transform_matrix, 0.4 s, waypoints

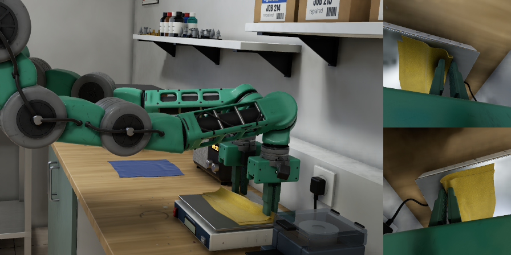R 602 -146 58, 0 0 -100, -100 0 0, 6. L 601 13 58, 0 0 -100, 100 0 0, 13. Base. Camera 3 -1151 460, 36 92 -17, 93 -35 6
right matrix: -0.002 -1.000 0.000 0.602 -1.000 0.002 -0.002 -0.146 0.002 0.000 -1.000 0.058; gripper: 0.006
left matrix: 0.000 1.000 0.001 0.601 1.000 0.000 0.004 0.013 0.004 0.001 -1.000 0.058; gripper: 0.013
base: 0.000 0.000 0.000

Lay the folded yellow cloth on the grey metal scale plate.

right matrix: -0.003 -1.000 0.000 0.609 -1.000 0.003 -0.002 -0.146 0.002 0.000 -1.000 0.071; gripper: 0.038
left matrix: 0.001 1.000 0.000 0.608 1.000 -0.001 0.004 0.013 0.004 0.000 -1.000 0.070; gripper: 0.039
